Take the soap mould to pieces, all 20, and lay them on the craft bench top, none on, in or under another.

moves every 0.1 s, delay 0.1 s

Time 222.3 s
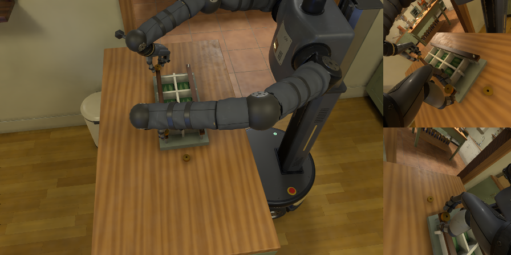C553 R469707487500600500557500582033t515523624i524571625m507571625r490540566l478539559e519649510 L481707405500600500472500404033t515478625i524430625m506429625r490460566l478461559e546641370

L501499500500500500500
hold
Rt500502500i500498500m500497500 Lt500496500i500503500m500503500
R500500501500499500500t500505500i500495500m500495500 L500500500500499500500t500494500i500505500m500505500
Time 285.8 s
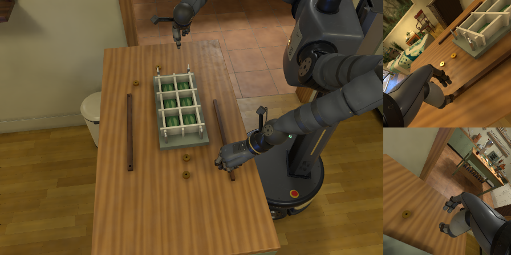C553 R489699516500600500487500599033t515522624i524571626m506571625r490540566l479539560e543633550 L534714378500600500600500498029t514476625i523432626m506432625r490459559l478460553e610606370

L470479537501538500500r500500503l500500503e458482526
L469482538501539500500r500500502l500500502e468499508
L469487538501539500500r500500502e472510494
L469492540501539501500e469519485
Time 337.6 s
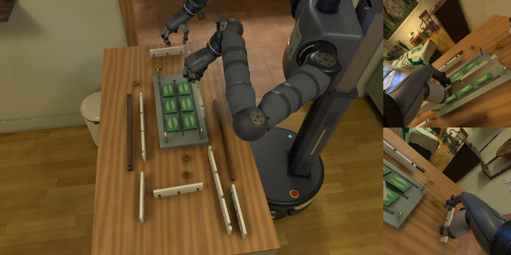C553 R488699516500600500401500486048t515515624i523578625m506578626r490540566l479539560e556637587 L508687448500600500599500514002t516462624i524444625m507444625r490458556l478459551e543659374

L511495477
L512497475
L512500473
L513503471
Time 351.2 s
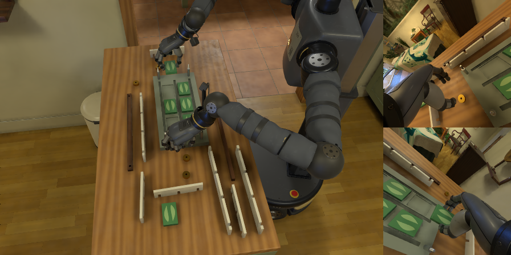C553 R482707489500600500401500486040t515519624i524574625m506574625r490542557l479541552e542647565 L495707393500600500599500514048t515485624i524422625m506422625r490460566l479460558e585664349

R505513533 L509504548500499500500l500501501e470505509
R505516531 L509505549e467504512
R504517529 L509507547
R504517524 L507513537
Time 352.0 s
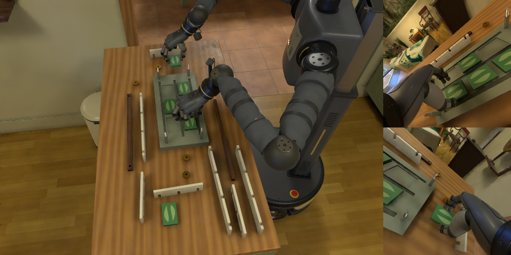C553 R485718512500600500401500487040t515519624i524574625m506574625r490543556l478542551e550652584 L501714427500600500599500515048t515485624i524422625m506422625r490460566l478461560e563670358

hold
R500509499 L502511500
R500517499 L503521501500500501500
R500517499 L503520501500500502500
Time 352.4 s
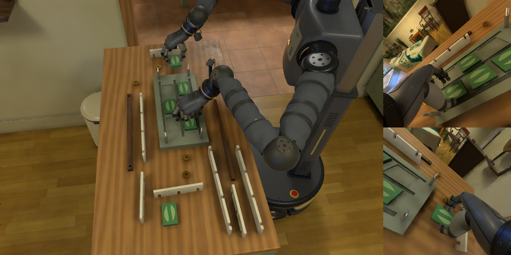C553 R485719512500600500401500487040t515519624i524574625m506574625r490543556l478542551e550653584 L501714427500600500599500515048t515485624i524422625m506422625r490460566l478461560e563671358

R500511499 L501512500
L501506500
R500502500
hold
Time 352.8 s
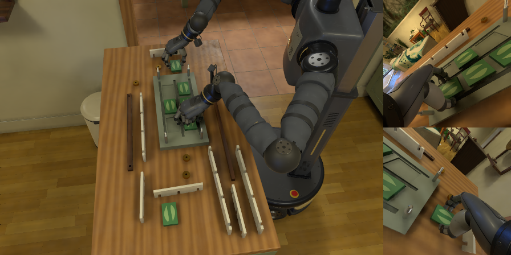C553 R486725511500600500401500486040t515519624i524574625m506574625r490543556l478542551e549656583 L502721427498600500599502515047t515484624i524422625m506422625r490460566l478461560e564672358

hold
Lt501501501
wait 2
R498501500
Lt502502500
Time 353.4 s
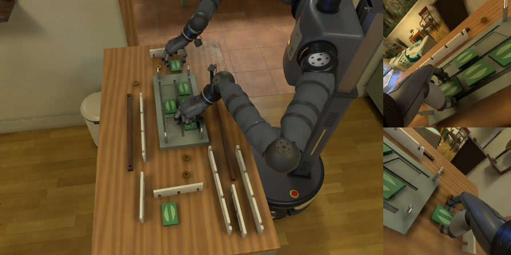C553 R486725511500600500401500487040t515519624i524574625m506574625r490543556l478542551e549656583 L502721428499600500599501514047t514484624i524422625m506422625r490460566l478461560e564672358

hold
hold
R500500500t501512498i499494499m500495499 Lt501494500i500505500m500505500
Rt500501500i500500501m500499500 Lt500491500
R500499500t500499500i500502500m500501500 Li500501500m500505500
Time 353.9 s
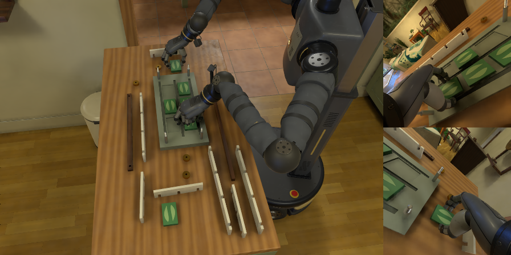C553 R486725511500600500401500487040t515519624i524574625m506574625r490543556l478542551e549656583 L502721427499600500599501514046t515484624i524423625m506423625r490460566l478461560e564672358

R500497500t500498500i500502500m500503500 Lt501495500i500503500m500503499r500500499
R499490499t500498500i500503500m500503500 Lt502486498i499507499m500507498r500500497l501499498
R499483499t500498500i500502500 L500505500t502478495i499512498m500511496
R499482499r500498502l500499501 L501502500t502479495r500500497l501499497
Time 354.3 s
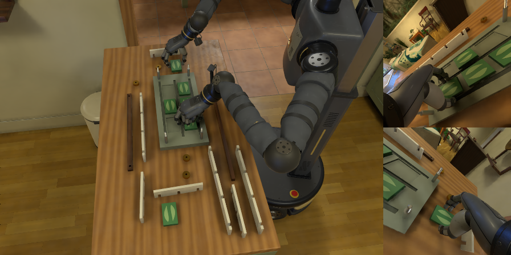C553 R486723511500600500401500487045t515516624i524576626m506577625r490543556l478542551e549655583 L502721427498600500599501515042t515481624i524424626m506424625r490460565l478461559e564672358

R500484498r500498506l501498505 L501498500t502477495i499512498m500512498r500500497
R500483497r500500505l500499504 L501489500r500500497l501500498
R500481496r500500503l501498504 L501479500r500500497l500500498
R502479494i500501500r500500502l500499504 L502469497r500500497l500500498
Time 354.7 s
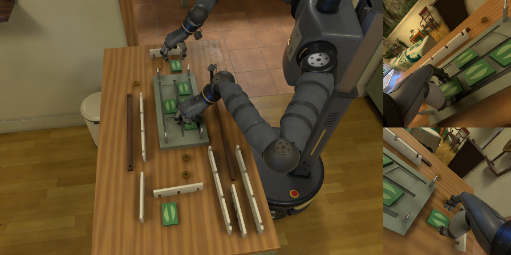C553 R486716510500600500401500487048t515515624i524578626m506578625r490541561l478540555e550651583 L502719427498600500599502515040t515480624i524425625m506425625r490460562l479460556e564672358

R504480493t500501500r500500502l501499504 L502463493500499499500
R504482490r500500502l500501503 L501462482500495498500r500499497l500499498
R503485487r500500502l501500501 L500466470500489498500
R503487484r500500502l500500501 L501476460500484499500
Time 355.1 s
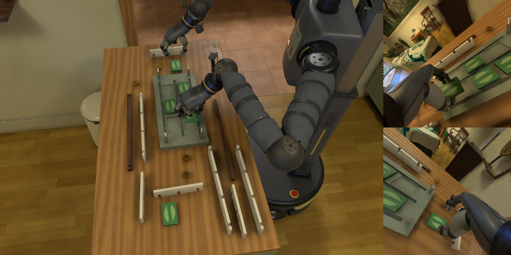C553 R487707507500600500401500487048t515515624i524578626m506578625r490541563l479539559e550646582 L503704423499600500598501518040t515480624i524425625m506425626r490460559l479460554e565668356

R503489483 L502487453500480500500r500499499l500499498
R505493482r500500501 L503495449500478500500
R506496481r500499501 L502501448500478500500
R506499480 L500505449499478500500r499499499
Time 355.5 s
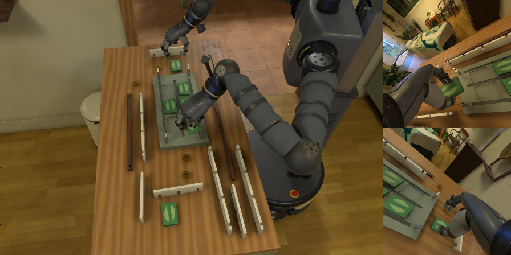C553 R488702500500600500401500487048t515515624i524578626m506578625r490541565l478539560e548644576 L504697403500600501589500545040t515480624i524426625m506425626r490458557l478458551e575665352

R506501480 L499506451499478500500
R505503480 L500507450500479500500
R504505480 L501509447500479500500
R505506480 L502512447499478500500
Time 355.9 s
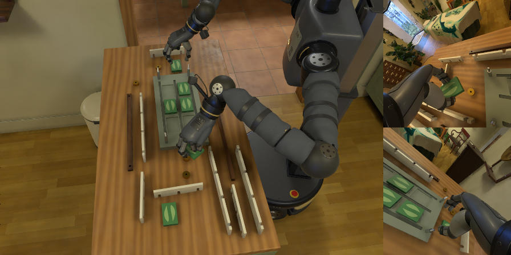C553 R491702491500600500401500487048t515515624i524578626m506578625r490540566l478539560e545643570 L504700381500600501569499572040t515480624i524426625m506425626r490458556l478458551e585663349

R506506480 L503514449499478500500
R505508482500499500500 L502514451499479500500
R504510483 L502513452500479500500
R505511483 L503513452500478500500
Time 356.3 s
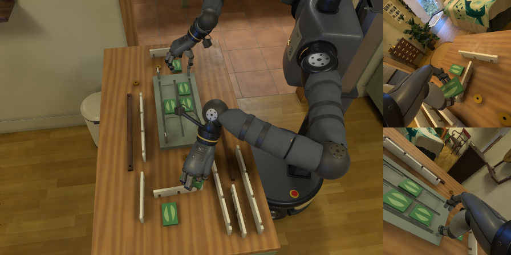C553 R493705482500600500401500486048t515515624i524578626m506578625r490540566l478539560e542644562 L505706357500600500541500591040t515480624i524426625m506425626r489458556l478458551e590662348

R505510482 L504515452499478500500
R505511483 L503517451499478500500
R505513484 L502518452499479500500
R503512488 L502519461499482500500
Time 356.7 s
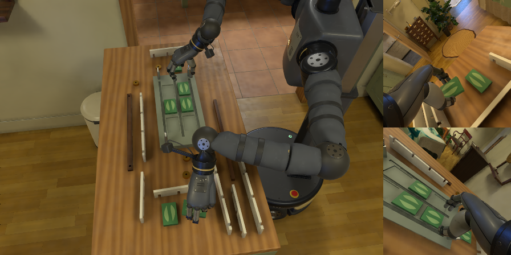C553 R495710474500600500401500486048t515515624i524578626m506578625r490540566l478539560e540647555 L506712335500600501509499600040t515480624i524426625m506425626r489458556l478458551e589663348

R502510492 L501519473499486500500
L501511487499492501500
R501502499 L501503497
L501499501500500500500
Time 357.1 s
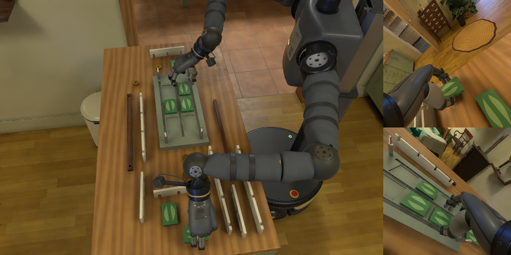C553 R496714470500600500401500486048t515515624i524578626m506578625r490540566l478539560e539649552 L507720322500600500487500599040t515480624i524426625m506425626r489458556l478458551e585665349

L500499501
hold
R500500501
R499503503500500501500 L500502501
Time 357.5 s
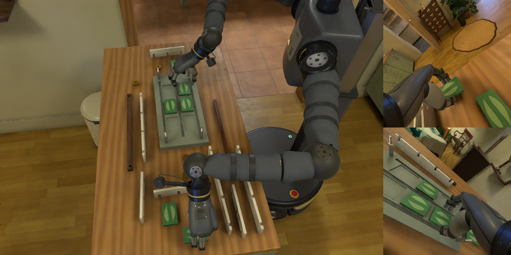C553 R496714470500600500401500486048t515515624i524578626m506578625r490540566l478539560e539649551 L507720322500600500487500599040t515480624i524426625m506425626r489458556l478458551e585665349

R497507504500500502500 L500505501
R497511504 L499509501
R499514502500500501500 L499511501
R499512501 L500510501t501478494m499512496r500499500
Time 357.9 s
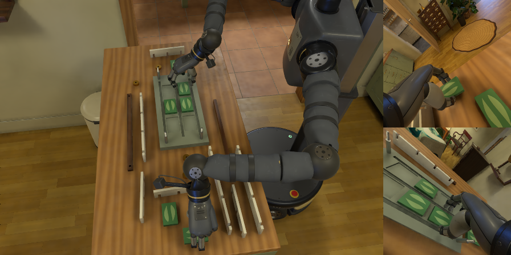C553 R495717471499600500401499486048t515515624i524578626m506578625r490540566l478539560e539651552 L507722323500600500487500599040t515480624i524426625m506425626r489458556l478458551e584666349

R500508500 L501507501
L501503501
R501501500
hold
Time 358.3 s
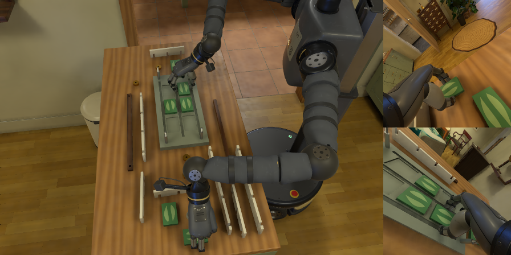C553 R495721472498600500401498486047t515516624i524578626m506578625r490540566l478539560e538653552 L507725323500600500487500599040t515481624i523426625m506426625r490457556l478458551e584666349

Rt500499500
R500500500t500504500i500495500m500496500 Lt501482497i500508499m500508498
Rt500505500m500495500 Lt500494499i500503499m500503499
Ri500494500m500495500 L500500500t500501500i500499500m500499500
Rt500501500i500499500m500499500 L500499500t500502500i500498500m500498500
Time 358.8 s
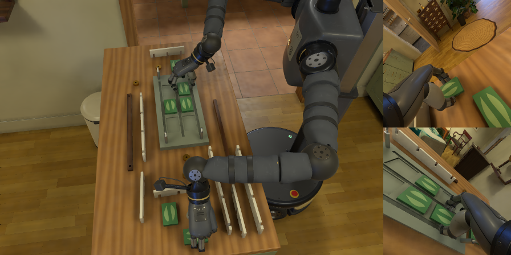C553 R495721472498600500401498486043t515517624i524575626m506576625r490540566l478539560e538653552 L507725323500600500487500599041t515481624i524426625m506426625r490457556l478458551e584666349

R500501501t501510499i499496499m500496499r500500499l501500499 L500496500t500503500i500496500m500497500
Rt502519496i499492498m500492497r500500497l501500497 L501489501m500497500
R500500501t502525494i499489497m500489496 L501482504m500498500
R500497501i499489498r500500497l501500497 L497479515500504500500r500500503l500501501
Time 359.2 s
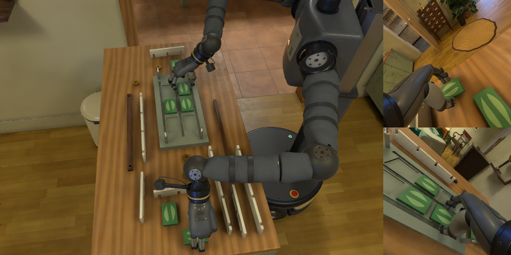C553 R495721472498600500401498486041t515518624i524574625m506575625r490540565l479539559e538653552 L507723323500600500487500599047t515485624i524422625m506422625r490457556l478458551e584666349

R500493501i498487498m499487497r500500497l501501497 L494479527500509500500r500503506l501502505
R500486501 L493481538500514500500r500501504l501502504
R500480502r500500497l500500498 L492483544500517500500r500503504l501502504
R501477503r500501497l500500498 L492484548500518500500r500502503l501502503
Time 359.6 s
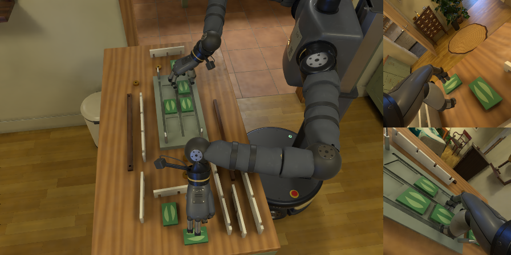C553 R495718472498600500401498486040t515519624i523574625m506574625r490540561l479540555e539651553 L505714334500600500500500600049t515485624i524421625m506422625r490459561l478460555e586665349

R500476504500500499500 L492487551500518500500r500501503
R501474507500500498500 L491489552500517500500l500500502
R502471511r500501498l500501498 L491490551501518499500r500500502
R505473517500500499500 L491491553501518499500r500500502
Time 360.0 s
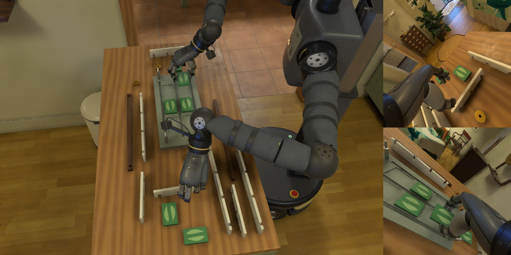C553 R495707474499600500401499486040t515519624i523574626m506574625r490541558l479540553e540645555 L501708356500600499527501596049t514485624i524421625m506422625r490460564l479462558e583665349

R507477522 L491492554500518500500l500499501
R507483527r499501499l500501499 L492492552500518500500r500499501e479502507
R506490530 L492492550501518500500e480502508
R506495531 L490494549501517500500e476505511
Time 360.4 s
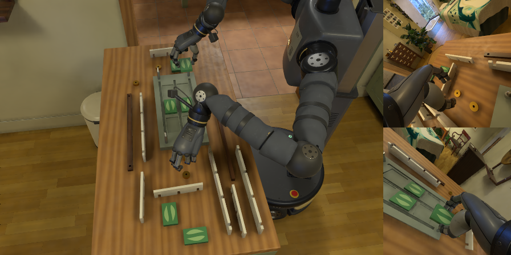C553 R498697483500600500401500486040t515519624i523574626m506574625r490542556l478541551e544640565 L497705380500600499553500585049t515485624i524421625m506422625r490460566l478461559e574667352

R506500531 L489497549500517500500e473505513
R507505531 L489497549500518500500e473506515
R508509530 L490497550500518500500e474506515
R508513528t500523494i500488497r500501500 L491500551501518500500
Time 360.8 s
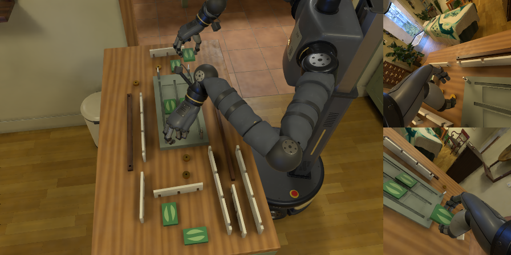C553 R501697497500600500401500486040t515519624i523574626m506574625r489542556l478541551e550640578 L492702402500600499574500567049t515485624i524421625m506422625r490460566l478461559e562670358

R507517526 L491502552501518500500
R505519522501501500500 L490504552500518500500
R505523518 L490507552500517500500
R504526515 L489511550501517500500
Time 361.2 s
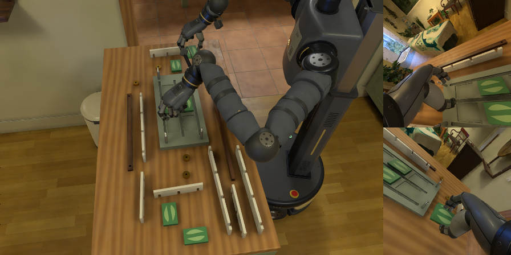C553 R504704509500600500401500487040t513519624i524573625m506574625r490543556l478541551e555644588 L488703425500600499590500544049t515485624i524421625m506422625r490460566l478461559e550673367

R503527514 L488515547501517500500
R503525509t503524495 L491521535500515500500e488507515
R502520504 L495523523500512501500
R501510501 L498515510501507501500
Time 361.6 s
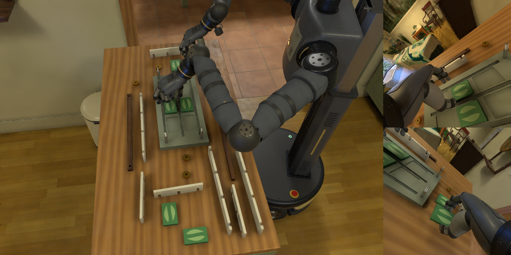C553 R505716514500600500401500487040t513519624i524573625m506574625r490543556l478541551e556651593 L483710445501600499598499521049t515485624i524421625m506422625r490460566l478461559e541676377

hold
hold
R500500500
R500502500 L500502500
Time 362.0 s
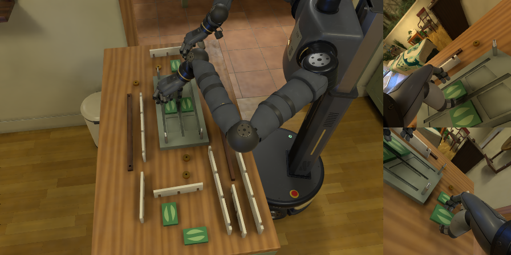C553 R505718515500600501401500487040t514519624i524573625m506574625r490543556l478541551e556652593 L483714447500600500599500514049t515485624i524421625m506422625r490460566l478461559e541678378

R501510500 L500512498500500501500
R501517500 L501520496
R501516500 L501518497500500501500
R500511500499500500500 L501511499
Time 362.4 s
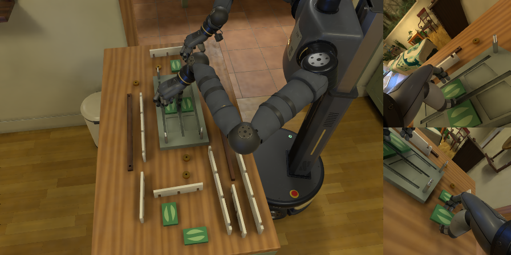C553 R506723515500600501401500487040t514519624i524573625m506574625r490543556l478541551e556655593 L483719447499600500599501514049t515485624i524421625m506422625r490460566l478461559e542680377

R500505500 L501504500500500501500
Rt504524494i498489498m500489496 L501501500
R500500500 Lt501500500
hold
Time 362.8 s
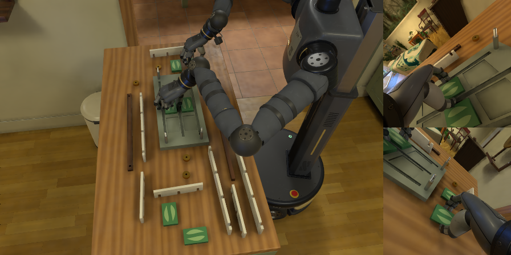C553 R506725515500600500401500487040t514519624i524573625m506574625r490543556l478541551e556657593 L483721446498600500599502514048t514484624i524422625m506422625r490460566l478461559e543681376

Rt502518497i499491499m500492498 Lt501496500i500504500m500504500
Rt500506499i500497499m500497499 Lt500494500i500507500m500507500
R500499501t499499500i500501500m500501500 Lt501492499i500504499m500504499r500500499
R500498501t499498500i500502500m500502500 Lt501491499i500503500m500503499r500500497l501499498
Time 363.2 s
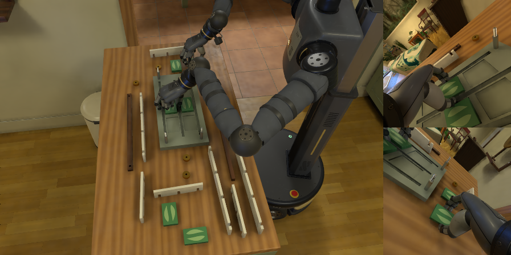C553 R506726515500600500401500487040t515519624i523574626m506574625r490543556l478541551e556657593 L483721446498600500599502514045t515483624i524423625m506423625r490460566l478461559e543681376

R500496500t499497500i500503500m500503500 L501501501t501488499i499503500m500504499
R499490501i500503500m500503500 Li499505499m500505499r500500497l501500497
R499484502t500498500i500502500r500500501l500500501 L500500500t501488498i499506499m500506499r500500497l500500498
R498485501t500499500r500497503l500499503 L500498500t501487498i500508499m500508499l500500498
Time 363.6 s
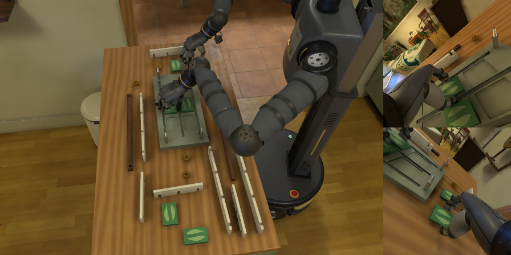C553 R506723515500600500401500487047t514515624i524577625m506577625r490543556l478541551e556655593 L483721446498600500599502514042t515481624i523424625m506424625r490460563l479460557e543681376

R496488500t501500500r500498506l501497504 L500494500t501485497m500509498r500499497l500499498
R494490499r500499504l501498505 L501486499
R494489500r500500503l501500503 L502479496t501483497i499509499r500499498l500499498
R495487500t500501500r500500502l500500502e500490497 L503474487t502482496i499509498m500509497r500499498
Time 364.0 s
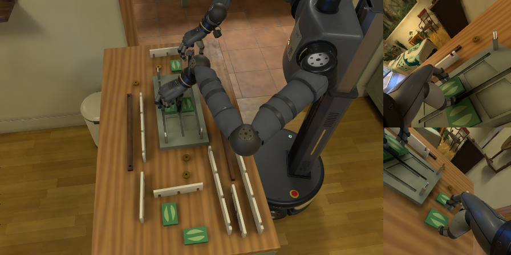C553 R504718515500600500401500487049t515514624i524578625m506578625r490541561l478539555e557652593 L483718446498600500599502514041t515481624i524425625m506425625r490459560l479460554e543680376

R495487501r500500502l500500502 L505471475500500499500
R495487500r500500502 L507474463500500498500t502480495i499510498m499510497r500499498l500500499
R495487499r500500502l501500502 L508478454t502478495i499511498
R495488499r500500502 L510484450500501499500
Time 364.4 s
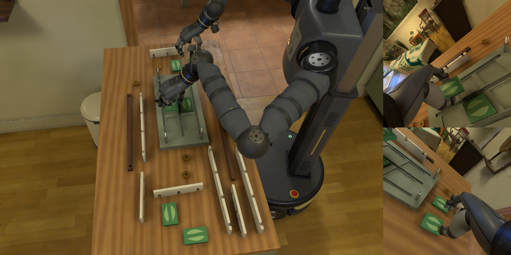C553 R501712515500600500401500487048t515515624i524578625m506578625r490541564l478539558e557649593 L486707436499600500599501515040t515481624i524425625m506425625r490458558l478459553e548675369

R494489500 L512488448t502477494m500511497r500499499l500499499
R493488500l500500501 L514492447
R494487500 L514495446
R494488500 L513499446
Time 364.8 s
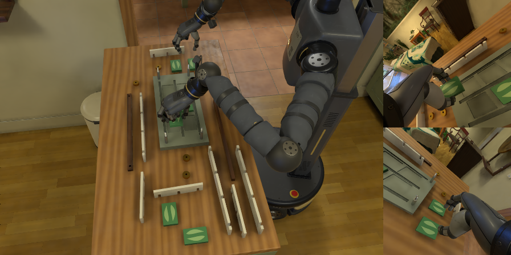C553 R499707515500600500401500487048t515515624i524578625m506578625r490541565l479539559e557646592 L491701413500600500599500514040t515480624i524425625m506425625r490457557l478458552e567669356

R493489501 L513501445
R493489501 L514502444
R494488501500499500500 L514503444
R494488501 L512505445e538488495
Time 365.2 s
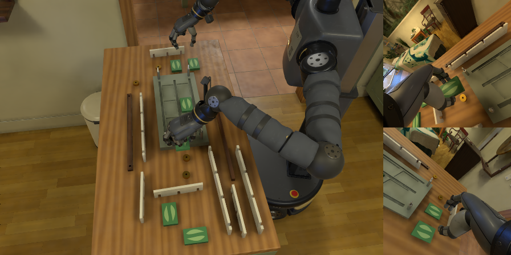C553 R496701515500600500401500487048t515515624i524578625m506578625r490541565l478539560e557644591 L497701388500600500599500513040t515480624i524425625m506425625r490457557l478458551e589662348

R493488501 L509506447e530492498
R492489501 L510510449e526491500
R492489501 L513515450e525493500
R493490500 L512520451e518494501
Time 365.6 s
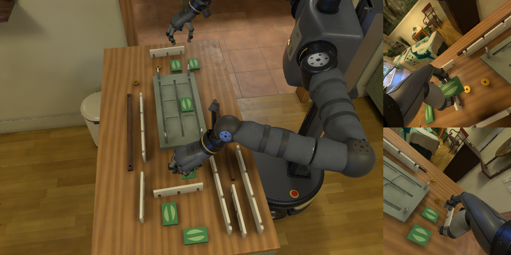C553 R492696516500600500401500486048t515515624i524578625m506578625r490541565l478539560e557642590 L502705364500600500599500514040t515480624i524425625m506425625r490457557l478458551e604657347

R494490500 L509525454e511495501
R494493500 L507529466e504500500
R494495501 L505527480
R497499501 L502516492
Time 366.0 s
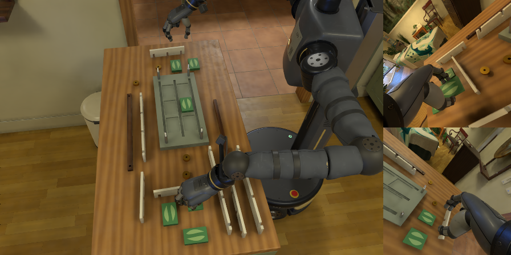C553 R489692516500600500401500486048t515515624i524578625m506578625r490541565l478539560e556640589 L506715345500600500599500514040t515480624i524425625m506425625r490457557l478458551e609656347

L501505498
hold
hold
hold
